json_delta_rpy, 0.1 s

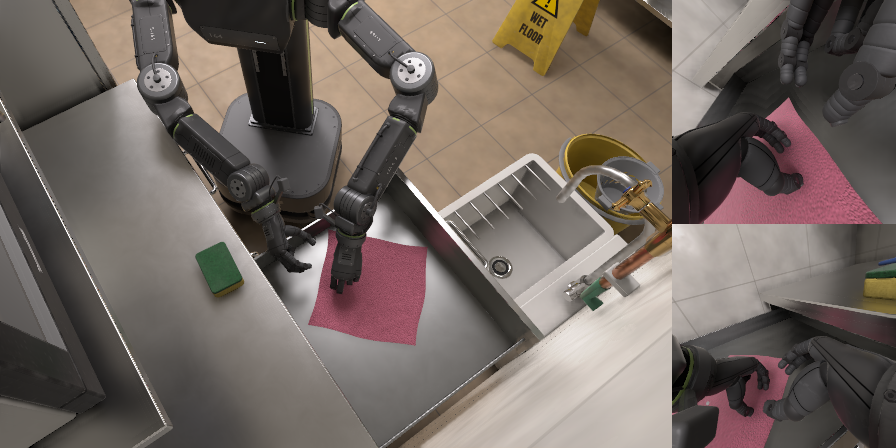R 628 277 87, 1 80 -60, 100 -2 0, 44, tips 13 11 104, 20 68 105, 5 68 105, -9 34 55, -18 33 50. L 641 350 15, -1 -1 -100, -100 0 1, 36, tips 13 -14 104, 20 -63 105, 5 -63 105, -8 -33 55, -18 -32 50. Camera 1042 416 1141, -42 -8 -90, -18 98 0

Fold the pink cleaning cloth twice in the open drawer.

{"right": {"grip": 0.55}, "left": {"position": {"x": -0.5, "y": 0.9, "z": -1.1}}}
